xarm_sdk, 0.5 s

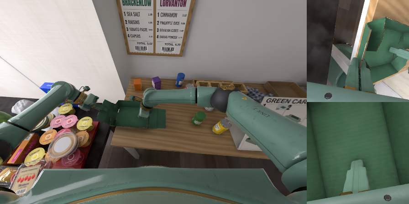R 430 84 16, 3 37 -93, 100 -6 0, 0. L 441 291 66, -3 -60 -80, -5 -80 60, 1. Base. Head 0 54. Camera 122 -1 590, 58 0 -81, 0 -100 0
right.set_servo_cartesian([430.2, 84.2, 16.4, 179.8, -21.8, 86.6])
right.set_gripper_position(0)
left.set_servo_cartesian([440.5, 291.2, 65.7, 142.9, 0.0, -3.3])
left.set_gripper_position(9)
base.move(0.0, 0.0, 0.0)
head.move(0.0, 54.3)

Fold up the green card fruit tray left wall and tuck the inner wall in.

right.set_servo_cartesian([429.6, 84.3, 8.1, 180.1, -21.6, 86.5])
left.set_servo_cartesian([441.8, 291.9, 61.4, 156.8, -0.2, -3.5])
left.set_gripper_position(0)
base.move(-0.2, 0.1, 0.0)
